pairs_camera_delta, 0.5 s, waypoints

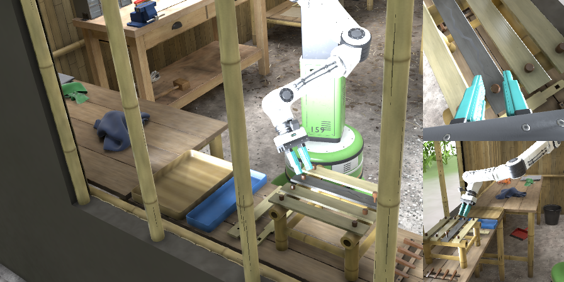R 289 86 1733, 38 92 -10, -88 32 -36, 29. Camera 1190, -11 -86 -50

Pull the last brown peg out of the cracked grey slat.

position x=+3 y=+18 z=+10 rotation rx=-0.1 ry=+0.1 rz=+0.0 grip=+1
